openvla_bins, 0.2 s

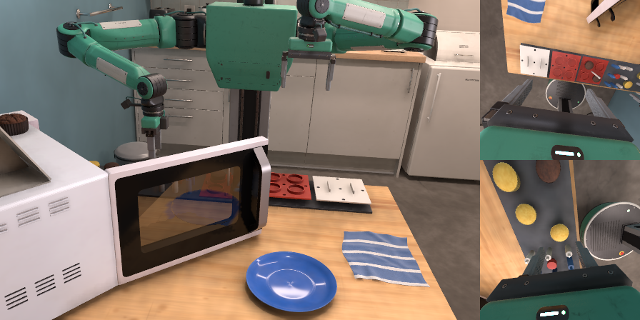R -273 -32 1364, -4 91 40, 8 -40 91, 63. L 180 -207 1163, -4 91 41, -100 -7 6, 110. Base. Camera 634, 4 -91 -41

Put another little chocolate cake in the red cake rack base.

93 132 134 128 128 128 145 128 128 128 128 128 128 255 128 128 128
